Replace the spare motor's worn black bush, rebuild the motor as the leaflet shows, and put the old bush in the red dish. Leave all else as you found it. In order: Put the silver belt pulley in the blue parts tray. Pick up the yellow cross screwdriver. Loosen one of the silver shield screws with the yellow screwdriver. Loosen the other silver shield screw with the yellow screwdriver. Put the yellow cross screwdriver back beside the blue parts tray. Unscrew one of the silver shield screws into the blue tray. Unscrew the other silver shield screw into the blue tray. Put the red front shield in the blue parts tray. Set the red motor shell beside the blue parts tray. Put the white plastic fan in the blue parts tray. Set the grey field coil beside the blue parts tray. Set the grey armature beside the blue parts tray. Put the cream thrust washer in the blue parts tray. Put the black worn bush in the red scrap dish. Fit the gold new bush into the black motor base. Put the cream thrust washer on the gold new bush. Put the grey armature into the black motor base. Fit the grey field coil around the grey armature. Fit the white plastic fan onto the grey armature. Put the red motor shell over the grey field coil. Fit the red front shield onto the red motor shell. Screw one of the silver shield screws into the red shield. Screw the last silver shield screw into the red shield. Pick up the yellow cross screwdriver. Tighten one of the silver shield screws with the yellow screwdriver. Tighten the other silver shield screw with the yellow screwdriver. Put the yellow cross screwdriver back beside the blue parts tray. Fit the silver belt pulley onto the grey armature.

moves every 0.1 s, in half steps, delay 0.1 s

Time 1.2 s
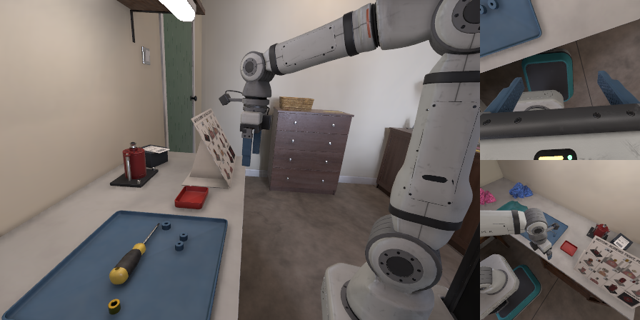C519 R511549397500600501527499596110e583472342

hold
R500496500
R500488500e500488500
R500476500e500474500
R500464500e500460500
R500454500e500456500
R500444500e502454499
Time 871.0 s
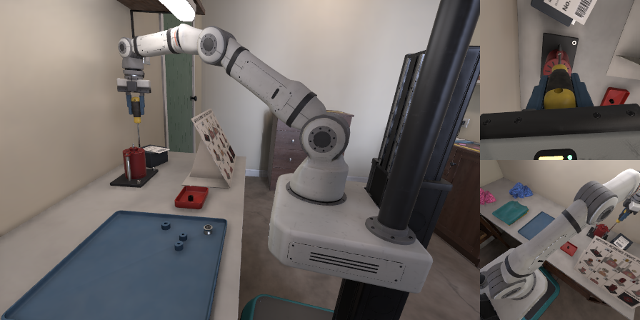C519 R399533473500600499600500509031e481474432

R500510498500558500500
R498510500500558498500
R498510500500558498500
R498510502498558498500
R500510500500558500500
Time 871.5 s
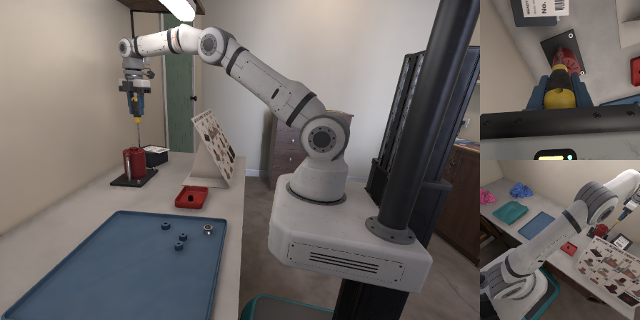C519 R398533473500600499592499460031e481474432

R500510500500558500500
R500510500500558500500
R500510500500558500500
R498504500500542498500
R498500500500518498500
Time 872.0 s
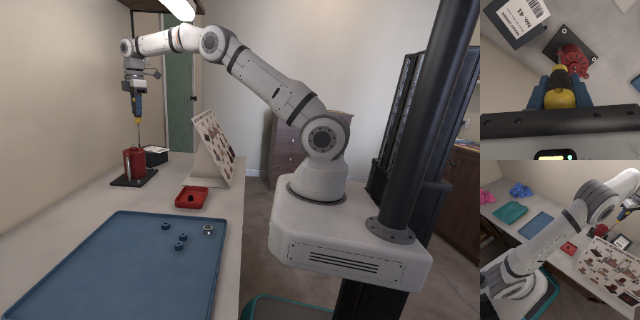C519 R398533473499600499564500423031e482473432

R500498500500500500500
R500498498502492500500
R500496498502492500500
hold
R500494500
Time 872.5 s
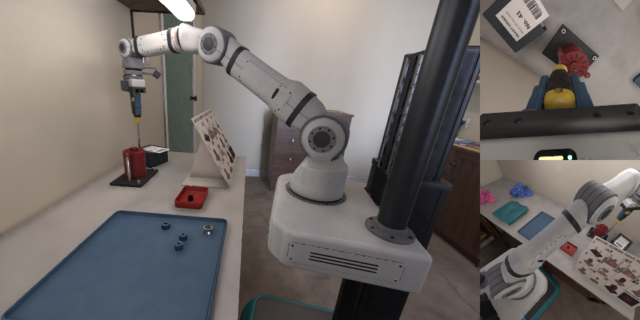C519 R398533473500600499566499425031e482474432

R502492500
hold
hold
R500498500
hold
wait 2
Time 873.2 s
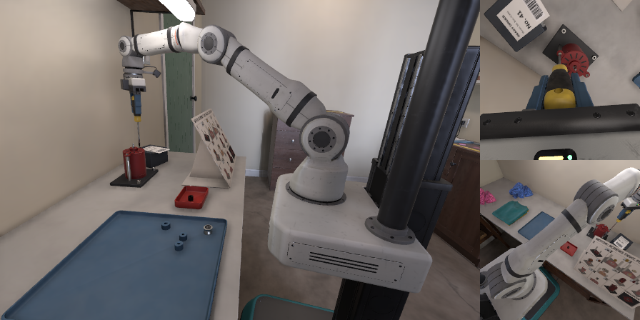C519 R398532473500600499566500425031e482473432

hold
R500498500
hold
R500498500500494500500
R500498500500464500500
R502498500500432500500
R502500500500414500500
R502500500500410500500
R502500500500408500500
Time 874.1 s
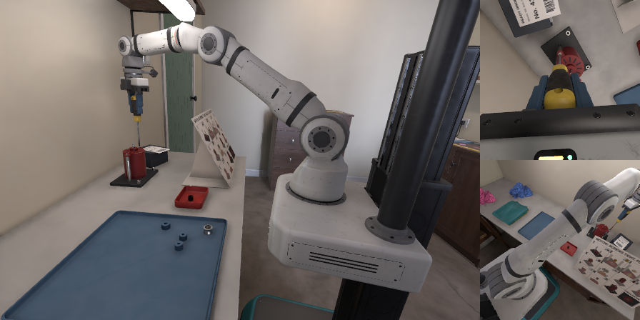C519 R398532473500600499593500463031e481474432

R500498502500408500500
R500498502500410500500
R500500502500410500500
R500500500500408500500
R502498500500408500500
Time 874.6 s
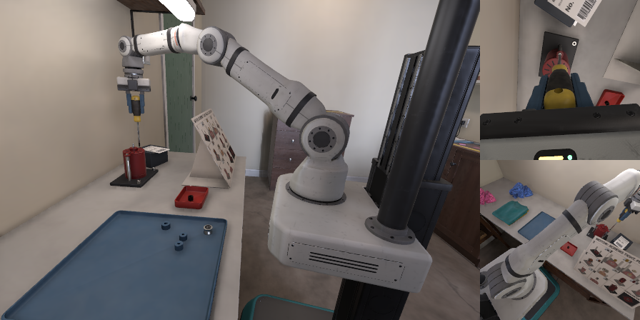C519 R399532473501600500591500541031e481474432

R502498500500410500500
R502498498502410500500
R500500498502408500500
R500500500500408500500
R500500502500408500500
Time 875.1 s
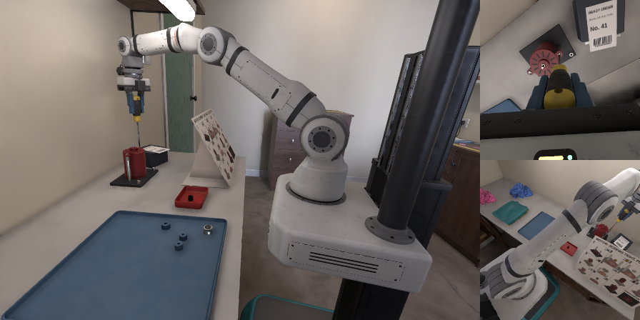C519 R399532474501600501534499594031e481474432

R501498504500410500500
R500496498502410500500
R500498500500410500500
R500498500500408500500
R500500502500414500500
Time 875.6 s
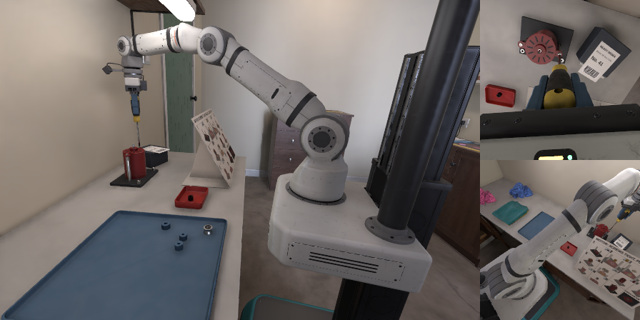C519 R399532474500600501456499590031e481474432

R500498498502444500500
hold
R500498500500496500500
hold
hold
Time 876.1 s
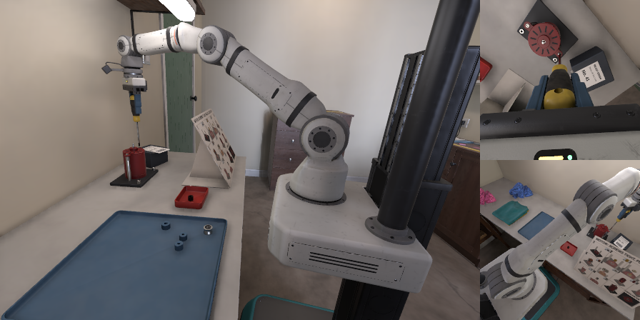C519 R399532475500600501429499571031e481474432

hold
hold
R502498500
hold
hold
R502500500
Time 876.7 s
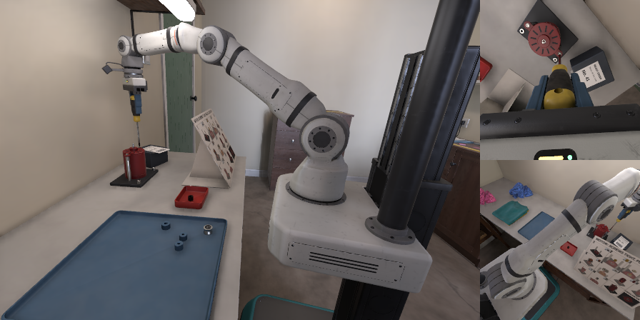C519 R399532475500600501429499571031e481474432

hold
hold
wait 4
R500502500
R500504498
R502506498
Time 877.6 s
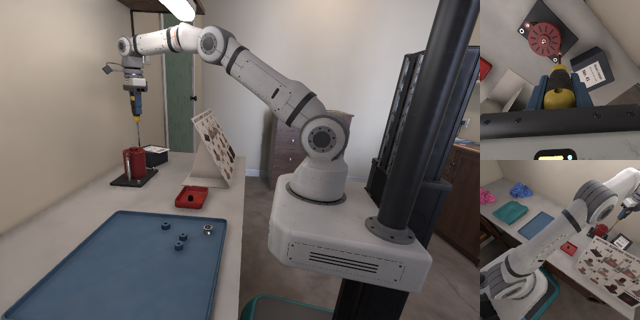C519 R399533475500600501429499571031e481474432

R502504500
R502504500
R500506502
hold
hold
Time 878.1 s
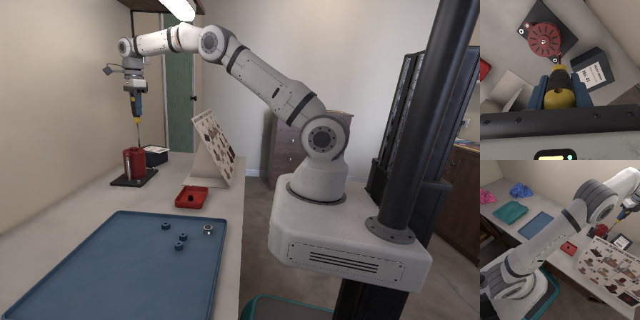C519 R399533475499600501429498571031e482473432

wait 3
R500506500
R500508500
hold
hold
R498510500500512498500
R498510500500532498500
R502508500500550500500
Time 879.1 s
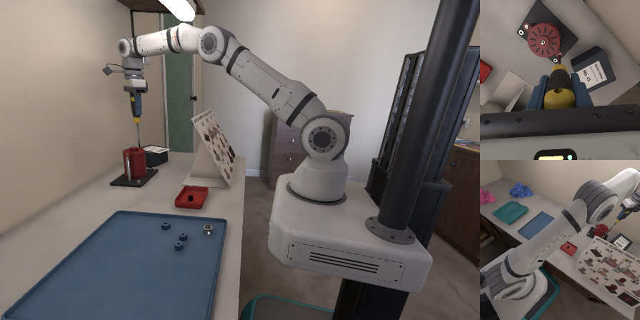C519 R399534475500600502436499577031e481474432

R502508500500556500500
R502510500500558500500
R498510502498558498500
R498510502498558498500
R498510500500558498500
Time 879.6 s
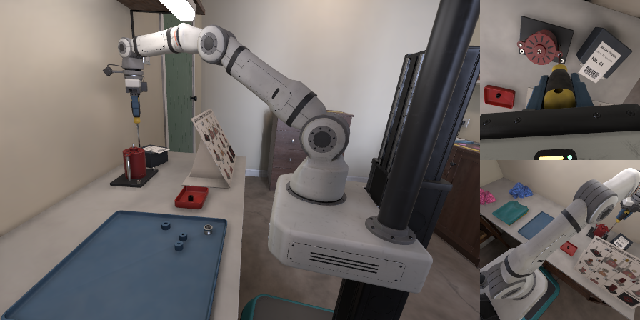C519 R399534474500600501481499598031e481474432

R502510500500558500500
R502510500500558500500
R502510502498558500500
R498510500500558498500
R498510500500560498500
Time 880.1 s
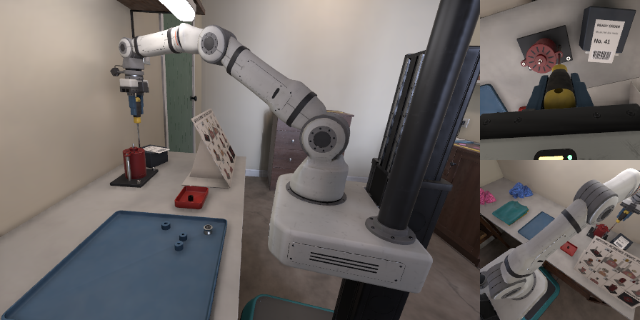C519 R399534474500600501530499596031e482474432

R498510500500560498500
R498508500500560498500
R500510500500560500500
R500510500500552500500
R500500500500490500500
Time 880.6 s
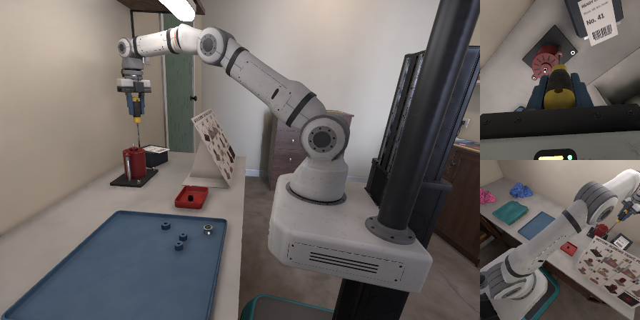C519 R399534473500600501571499571031e481474432

hold
hold
hold
hold
R500488500
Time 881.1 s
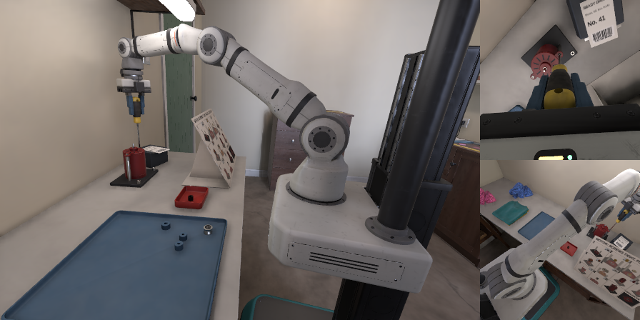C519 R399534473501600501561499579031e481474432

R500478500
R502478498500492500500
R503490495500482500500
R507498491500472500500
R508498488500468500500
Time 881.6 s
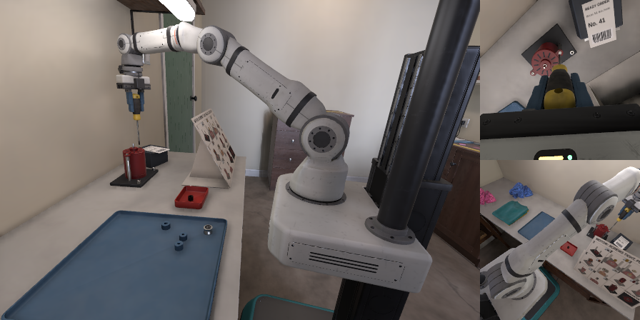C519 R400531473501600501552499585031e482473431

R508498488500464500500
R507500491500464500500
R508500490500462500500
R508498488500462500500
R508498488500462500500
